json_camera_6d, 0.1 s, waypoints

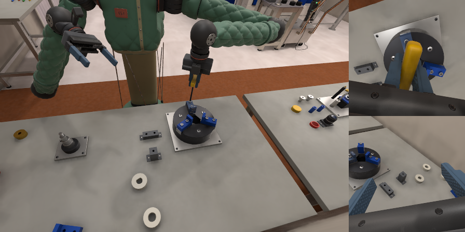R -249 -183 540, 69 72 -7, -40 30 -86, 110. L 84 -141 693, -6 64 76, 96 25 -13, 17. Camera 648, 6 -65 -76
{"right": {"position": [-0.249, -0.183, 0.540], "rotation": [0.595, -0.630, -0.500, -0.405, 0.303, -0.863], "gripper": 0.110}, "left": {"position": [0.084, -0.141, 0.693], "rotation": [0.273, -0.723, 0.635, 0.960, 0.249, -0.130], "gripper": 0.017}}

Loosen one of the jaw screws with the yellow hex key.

{"right": {"position": [-0.250, -0.184, 0.540], "rotation": [0.594, -0.631, -0.500, -0.405, 0.302, -0.863], "gripper": 0.110}, "left": {"position": [0.084, -0.140, 0.694], "rotation": [-0.480, -0.691, 0.541, 0.875, -0.333, 0.352], "gripper": 0.000}}
